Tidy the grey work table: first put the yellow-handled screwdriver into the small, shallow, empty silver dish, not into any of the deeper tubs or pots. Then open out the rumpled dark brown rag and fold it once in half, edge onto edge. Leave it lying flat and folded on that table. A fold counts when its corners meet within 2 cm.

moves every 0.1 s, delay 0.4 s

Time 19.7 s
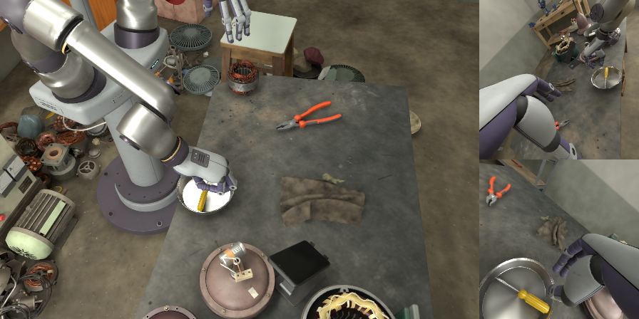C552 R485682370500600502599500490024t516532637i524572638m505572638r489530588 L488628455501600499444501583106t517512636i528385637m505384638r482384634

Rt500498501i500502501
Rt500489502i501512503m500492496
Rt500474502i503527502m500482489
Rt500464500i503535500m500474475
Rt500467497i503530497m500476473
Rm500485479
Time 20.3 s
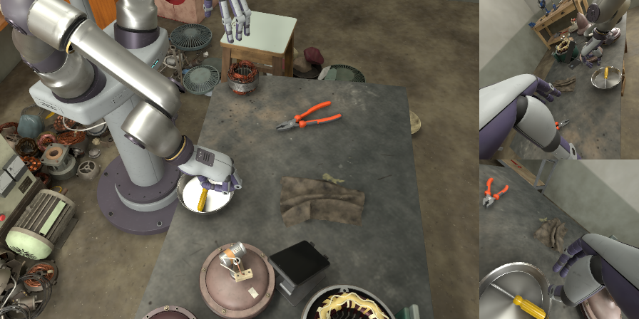C552 R486682370500600502599500490028t516529638i525575639m506570637r489530588 L488628455501600499444501583106t517512636i528385637m505384638r482384634

Rm500491488
Rm500495491
Rm500497493
R509500497499498500500t500509501i499495501
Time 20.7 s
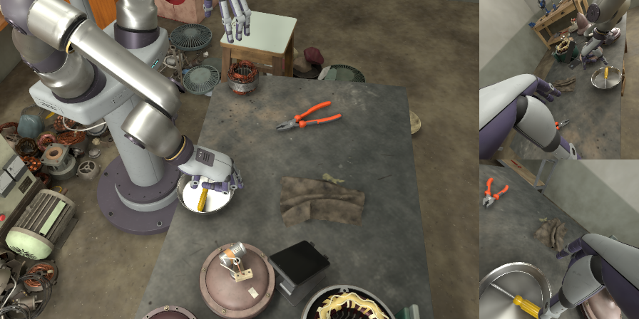C552 R486682370500600502599500490069t516491637i528612638m505541609r489530588 L488628455501600499444501583106t517512636i528385637m505384638r482384634

R524501492496496500500t500515501i499489501
R536503488494495499500t500514500i499488500
R543504487493494499500t500511500i499490500
R545506488492493499500t500511500i499490500
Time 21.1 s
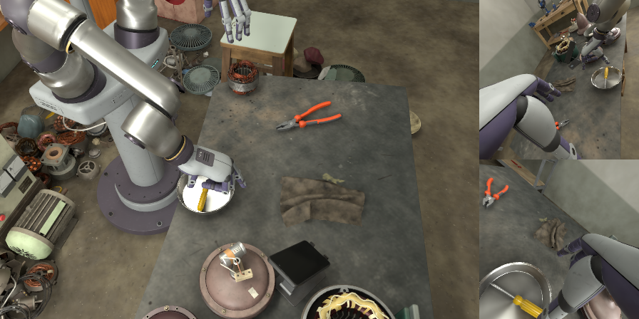C552 R487682369500600502600500491068t516490636i528613638m506536599r489530588 L488627455501600499444501583106t517512636i528385637m506384638r482384634

R547508490491493498500t500514500i499489500
R547511491490493498500t500512500i499490500
R546514494490493499500t500511500i499491500
R544520498490493499500t500509500i499489500
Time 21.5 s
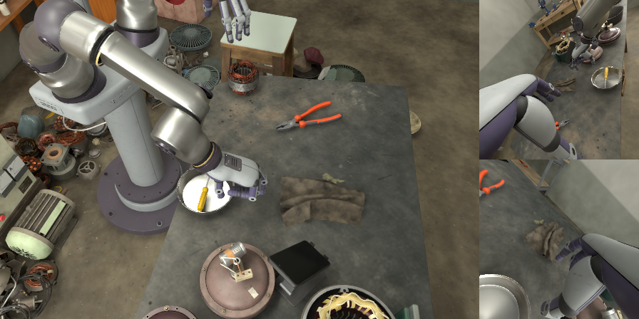C552 R505684363501600492600499500044t516507637i527599639m505536599r489530588 L488628455501600499444501583106t517512636i528385637m506384638r482384634

R539528501489493499500t500508500i499488500
R530532502491495499500t500508500i499487499
R518531502494497499500t500509500i499486499
R507522500t500509500i499494500
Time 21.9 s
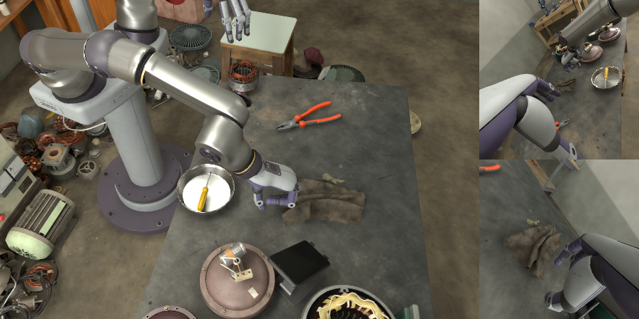C552 R525690360504597478599499511024t516521637i526586639m506536599r489530588 L488628455501600499444501583106t517512636i528385637m505384638r482384634

R503510499t500503500i499495500
R501503499i500499500
Rt500503499i499494499m500500498r500500499
Rt500502500i500499500m500500499r500501500
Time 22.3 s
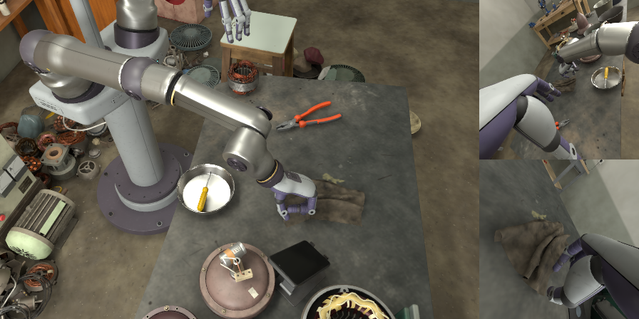C552 R533702361506595469599500517006t516531637i524570638m506536599r489530588 L488628455501600499444501583106t517512636i528385637m506384638r482384634

Rt501504499i500497499r500500499
Rt500501500i500501500m500500501r500500501
R500501500
R500503500499500502500t500499501i500502501
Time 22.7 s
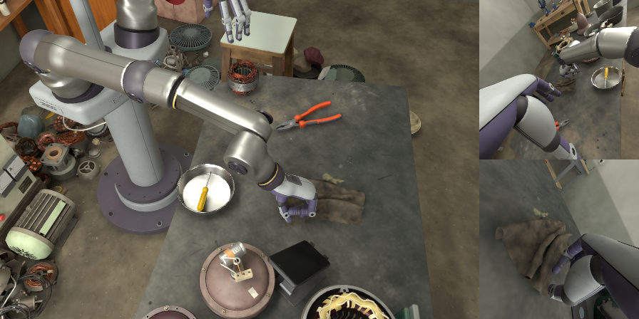C552 R534703360506595469599499517001t516534636i524567638m506536598r489530588 L488628455501600499444501583106t517512636i528385637m506384638r482384634

R499504500
R500504501
R500503500500501501500
R500504500
R500503500
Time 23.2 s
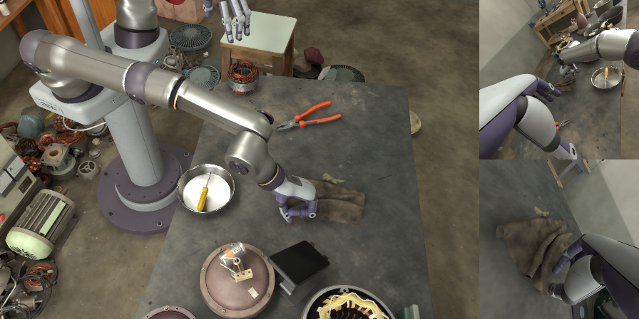C552 R533704360504595468599501517002t517534637i524568638m506536599r489530589 L488628455501600499444501583106t517512636i528385637m506384638r482384634

R500503499
hold
R499503500
hold
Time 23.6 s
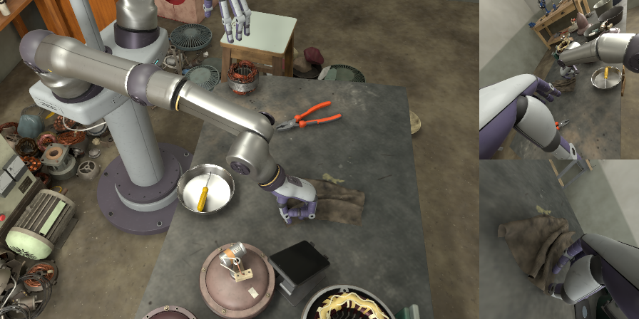C552 R533705360503595468599502516002t517534637i524568638m506536599r489530589 L488628455501600499444501583106t517512636i528385637m505384638r482384634

hold
Rt500504500i500497500
Rt500507500i500495500
hold
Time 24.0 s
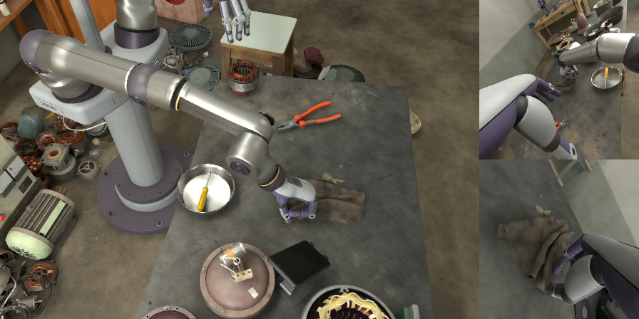C552 R534705360504595468599501516002t517534637i524568638m505536599r489530589 L488628455501600499444501583106t517512636i528385637m506384638r482384634

Rt500507500i500494500
Rt499507499i499494500
Rt499508499i499494500
Rt499508499i499493499
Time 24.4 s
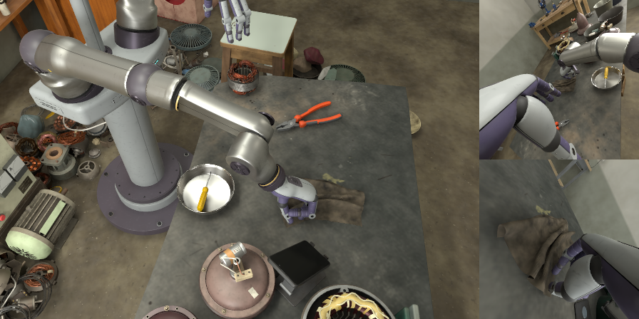C552 R534705360504595468599501516000t517538638i524565638m506537599r489530589 L488628455501600499444501583106t517512636i528385637m505384638r482384634

R499504499i500492498
Rt498507499i499493498
Rt498508499
hold
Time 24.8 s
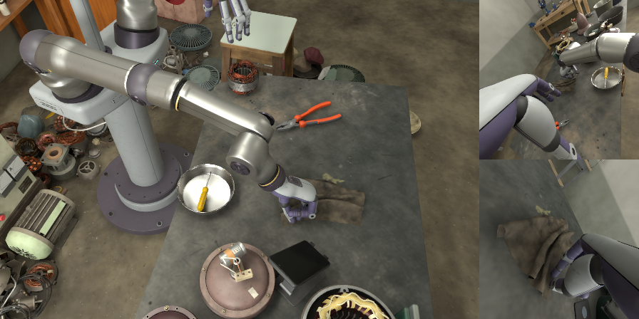C552 R534705360504595468599501516000t518543638i523559639m506537600r489530589 L488628455501600499444501583106t517512636i528385637m505384638r482384634

Rt499507498i500497499m500499498r500500499
Rt499512496i499492497m500498496r500499497
Rt500516494i499488495m500498495r500498495
Rt500516494i499486495m500498495r500498495
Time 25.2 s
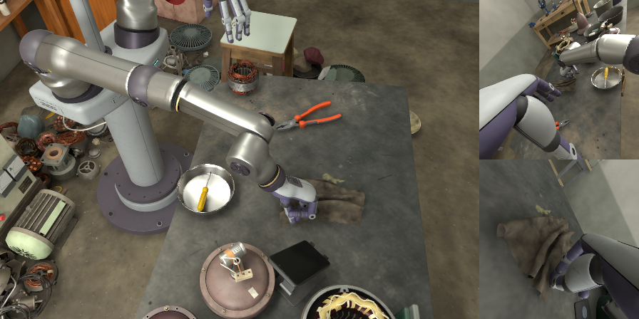C552 R534706360504595468599501516000t518544639i523556638m506538600r489530589 L488628455501600499444501583106t517512636i528385637m505384638r482384634

Rt500516494m500498495r500499495
Rm500498495r500499495
Rm500498495r500499495
Rr500499495
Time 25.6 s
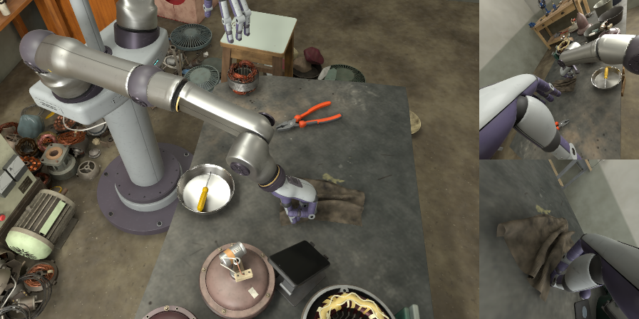C552 R534706360504595468599501516000t517546638i523556638m505538598r489529584 L488628455501600499444501583106t517512636i528385637m505384638r482384634

Rm500498495r500499495
Rr500499495
Rr500500495
hold
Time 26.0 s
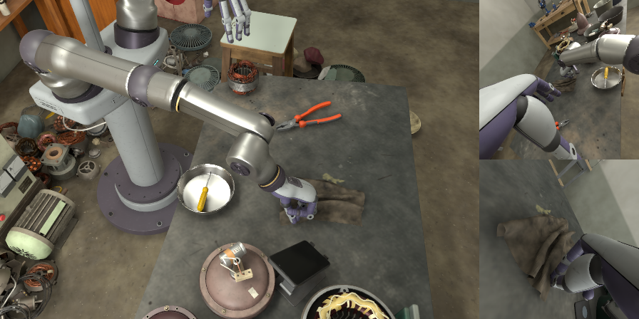C552 R534706360504595468599501516000t517546638i523555638m505538597r489528578 L488628455501600499444501583106t517512636i528385637m505384638r482384634

Rm500498495r500501497
hold
hold
hold
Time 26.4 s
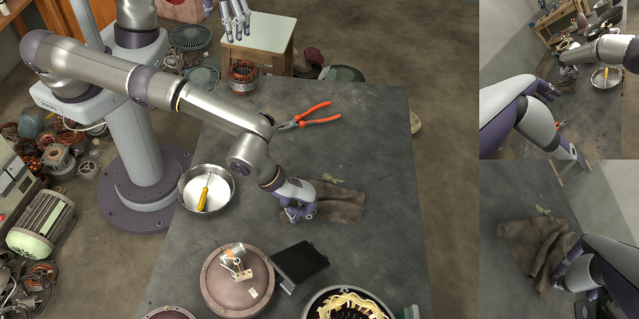C552 R534706360504595468599501516000t517546638i523555638m506538597r489528571 L488628455501600499444501583106t517512636i528385637m505384638r482384634

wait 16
R497498501500499500500t501515495i499488495m500498496
R495494501502498500500t501507497i500495498m500498497r500500505
R492494501505497500500t500496499i501507500m500498500r500501510
R490499503507496499500t499490499i501513500m500499501r500503513
R490501503507496499500t499489500i501512500r500502510
R492503503506496499500m500500501r500502509
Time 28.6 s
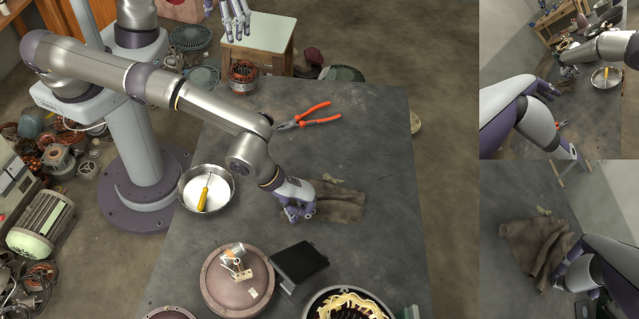C552 R532704360504595469599501517000t517545638i523555638m505538597r489528571 L488628455501600499444501583106t517512636i528385637m505384638r482384634

hold
hold
hold
hold
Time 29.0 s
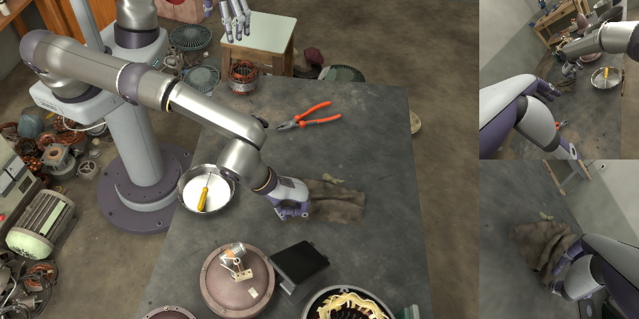C552 R529705362507598479597498523000t517535637i524568638m505536598r489530585 L488628455501600499444501583106t517512636i528385637m505384638r482384634

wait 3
R502498500
R504498501
R504501501
R503505501
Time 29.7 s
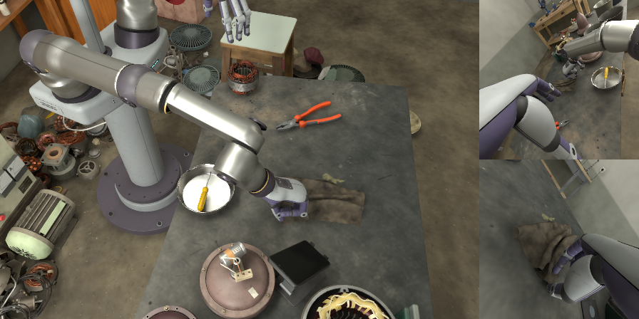C552 R529705362507598480597498523002t517534637i524568639m506536599r489531589 L488628455501600499444501583106t517512636i528385637m505384638r482384634

R501508500
R500508500
R500508500
Rt500501499
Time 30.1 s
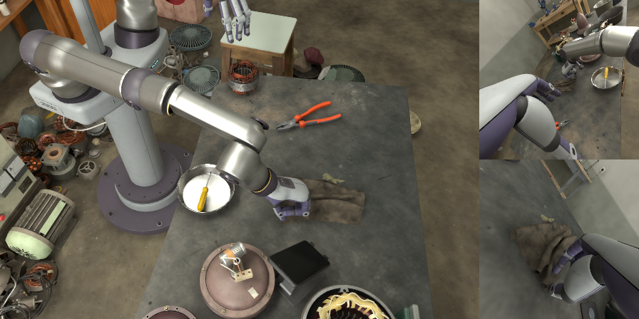C552 R530705363507598480597498523002t517534637i524568639m506536599r489531589 L488628455501600499444501583106t517512636i528385637m505384638r482384634

R499507500
R499506500
hold
hold
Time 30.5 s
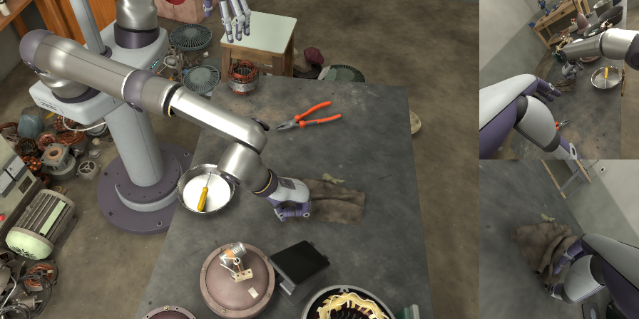C552 R530706363507598480597498523002t517533637i524568638m506536599r489531589 L488627455501600499444501583106t517512636i528385637m505384638r482384634

Ri500501500
hold
Rt499499501
hold
Rt500503500i500496500
Rt500504500
R499505500t500505500i500495500
Ri500494500
Rt500505500i500494500
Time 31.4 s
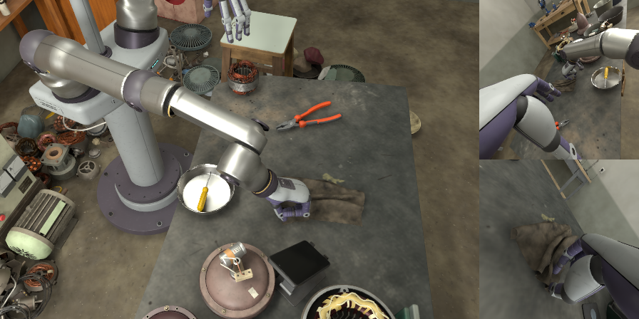C552 R530706363508598480597497523000t517535637i524568638m505536599r489531589 L488628455501600499444501583106t517512636i528385637m505384638r482384634

R498506499t499505500i499492499
Rt499506500i499491499
Rt499507499i499491498
Rt499507499i499492499
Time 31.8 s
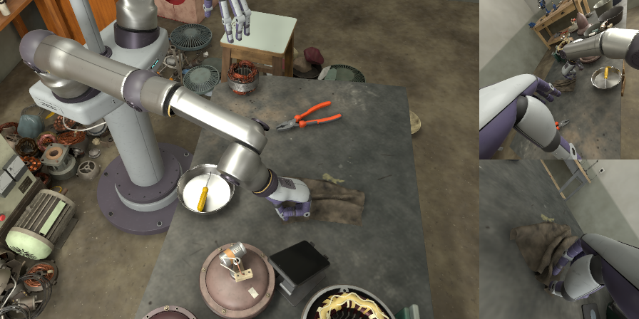C552 R531706363508598480597497523000t517538637i524565639m506537599r489531589 L488628455501600499444501583106t517512636i528385637m506384638r482384634

Rt499507499i500494498
hold
Rt499508499
Rt499507499i500499500
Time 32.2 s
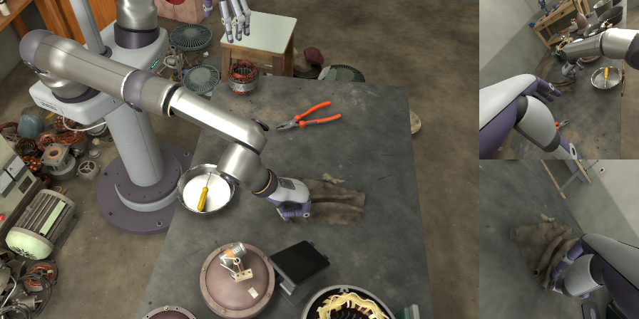C552 R530706362507598480597497523000t518542638i523556638m505537600r489531589 L488627455501600499444501583106t517512636i528385637m505384638r482384634

Rt499510497i499494498m500498497r500499498
Rt500515495i499488496m500498495r500498495
Rt500517494i499486495
Rm500498495r500499495
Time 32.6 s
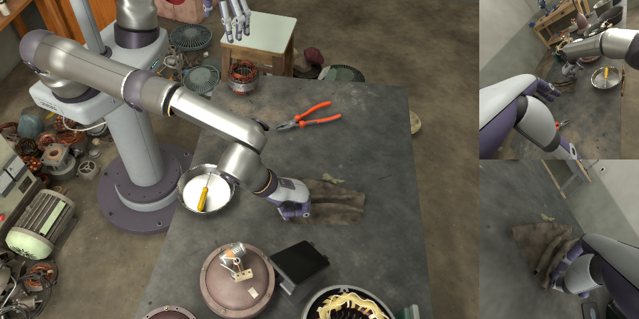C552 R530706362507598480597498523000t518543639i523556638m505538600r489531589 L488627455501600499444501583106t517512636i528385637m505384638r482384634

Rt500517494i499487495m500498495r500499495
R500505500r500499495
R500501500m500498495r500499495
R499496500r500499495
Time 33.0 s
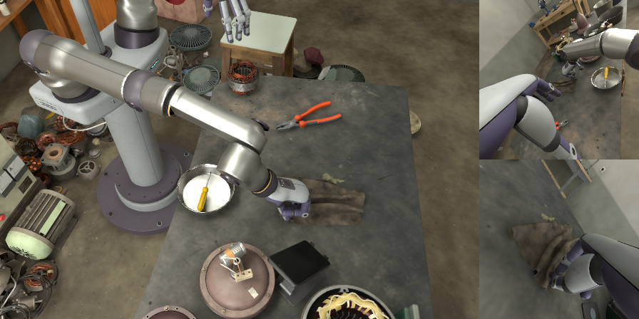C552 R530706362507598480597498523000t517544638i523553638m506537598r489529584 L488627455501600499444501583106t517512636i528385637m505384638r482384634

R496491498m500498495r500499495
R493488496t501515495i499490496r500499495
R490489495t501516494i499489495r500500496
R490491495t501517494i499488495m500498495r500500497
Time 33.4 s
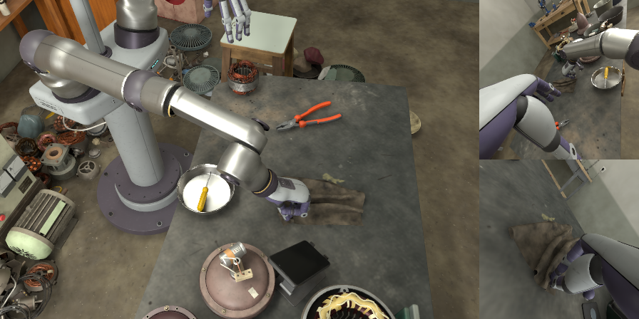C552 R530705363507598480597498523000t517544638i523553638m506537597r489528577 L488628455501600499444501583106t517512636i528385637m506384638r482384634

R493495497r500501497
Rt500506498i500497499r500501503
Rt500503499i500501500r500502509
R500500500m500498497r500502512
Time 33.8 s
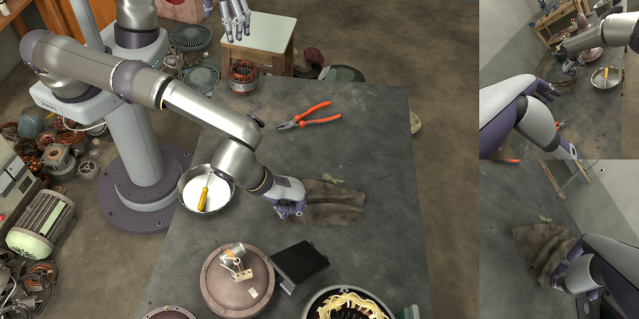C552 R526701361507598480597498523000t517545638i523554638m505537597r489527572 L488628455501600499444501583106t517512636i528385637m506384638r482384634

Ri500498499m500498498r500502510
Rt499506498i499496498r500501505
Ri499495498m500498496r500500501
Rt499507498m500498495r500499497
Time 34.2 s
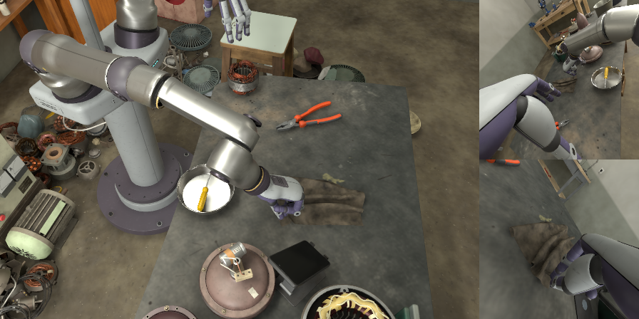C552 R525700360507598480597498523000t517544638i523557638m506537597r489529579 L488628455501600499444501583106t517512636i528385637m506384638r482384634

R501500500500501500500t499506498m500499496
R504502499501505501500t499501499i500501500m500499497r500500499
R507504500501509501500t499492500i501509501m500499500r500501504
R510505500501513501500t499486499i501515500m500500501r500502507
R512505500501515501500m500500502
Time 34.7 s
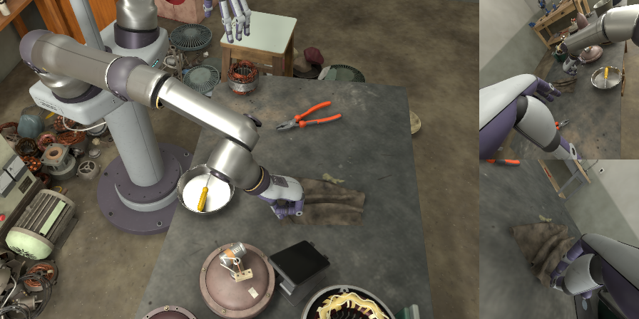C552 R525700360507598480597498523000t517545637i523556638m505537597r489529582 L488628455501600499444501583106t517512636i528385637m506384638r482384634

R511506500501514501500
R508503499500511500500r500500501
R506501500500506500500
R502501500500502500500
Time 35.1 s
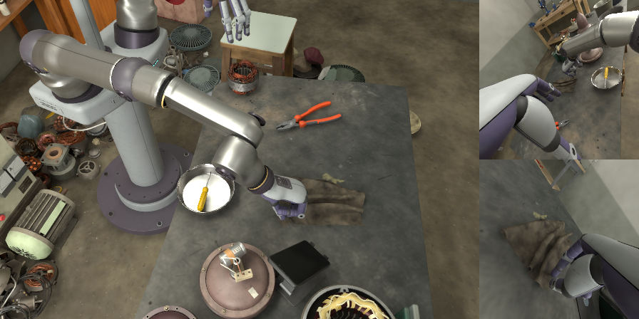C552 R529702360503598481600499508000t517537637i524567639m506536597r489530586 L488628455501600499444501583106t517512636i528385637m506384638r482384634

R500501499t500500501
R500499499
hold
R500503500500500499500
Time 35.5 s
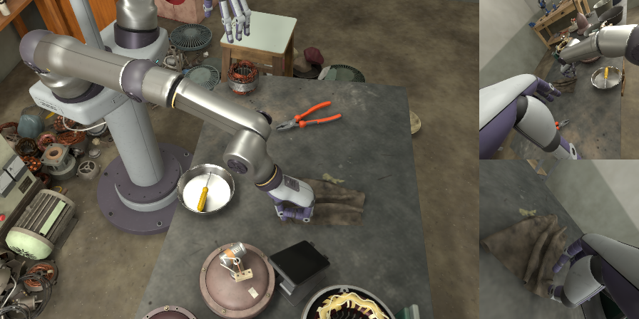C552 R532703360499598482600500494007t516531636i524571638m505537598r489531588 L488628455501600499444501583106t517512636i528385637m506384638r482384634

R500507500
R500507500500500499500
R500506500
R500505499
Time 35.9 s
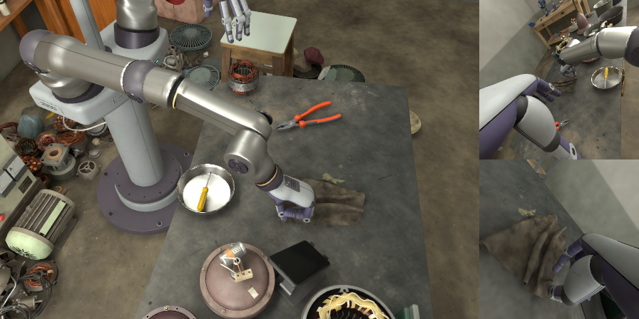C552 R532703360500598481600499494007t516531637i524571638m506537598r489531588 L488628455501600499444501583106t517512636i528385637m506384638r482384634

R500505500
R500506500
Rt500501499
hold
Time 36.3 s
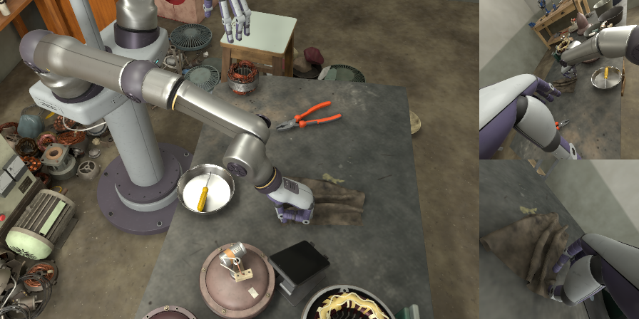C552 R532706360501598481600498494007t517531637i524571638m506537598r489531588 L488628455501600499444501583106t517512636i528385637m506384638r482384634

hold
hold
R499506500t501504499i500497499
Rt501508498i500493498m500498496r500499496
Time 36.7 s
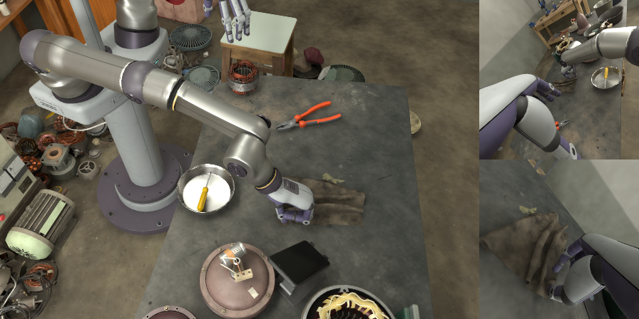C552 R532706360501598481600498494007t516530637i524571638m505537598r489531588 L488628455501600499444501583106t517512636i528385637m505384638r482384634

Rt501512498i499489497m500498495r500498495
Rt501511498m500498495r500498495
Rm500498495r500499495
Rt501504499m500498495r500499495
Rt501502500i500501501m500498495r500499495
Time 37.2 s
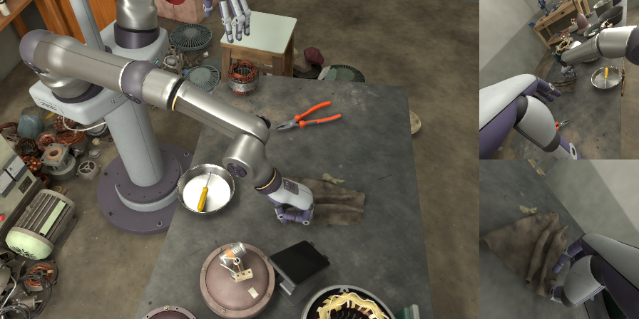C552 R531706360501598481600498494003t516532636i524567637m505536597r489530586 L488628455501600499444501583106t517512636i528385637m506384638r482384634

Rt501503500i500500501m500498495r500499495
Rt501505499i500497499m500498495r500499495
Rt501507499i499496499m500499495r500499495
Ri499496499m500499495r500500495
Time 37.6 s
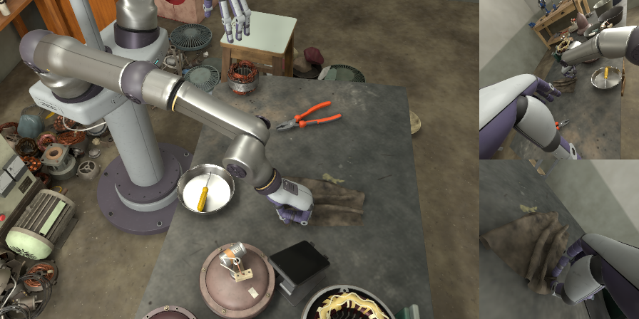C552 R531706360501598481600498494000t516539635i523560635m506534592r489528580 L488628455501600499444501583106t517512636i528385637m505384638r482384634

Rm500499495
Rt501506498i500497499m500499495r500501497
Rm500499495
Rt501506498i500497499m500499495
